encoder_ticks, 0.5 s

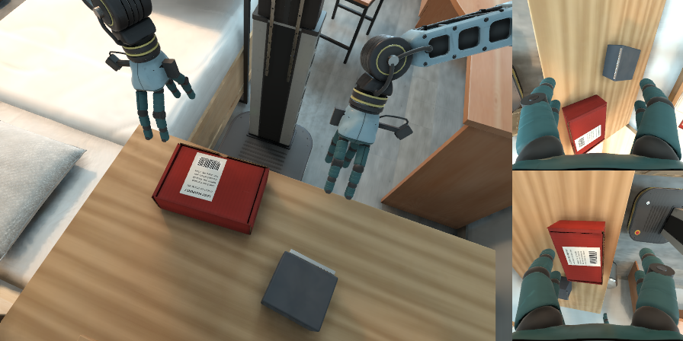R joints 78 52 -89 120 76 -72 -115, 426 -113 192, 13 22 -97, -99 -6 -15, 112, tips 19 -67 131, 19 66 132, -19 66 131, -19 -66 131. L joints 98 77 -124 139 34 -62 -98, 433 256 184, 57 2 -82, 82 4 57, 112, tips 18 66 131, 19 -66 131, -19 -66 131, -19 66 131. Torso joints 783. Base. Camera 742 174 699, -44 -12 -89, -34 94 4
2934,2634,1033,3413,2916,1231,739,112,19,-67,131,19,66,132,-19,66,131,-19,-66,131,3162,2924,642,3630,2437,1342,937,112,18,66,131,19,-66,131,-19,-66,131,-19,66,131,783,0,0,2048

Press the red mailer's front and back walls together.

done
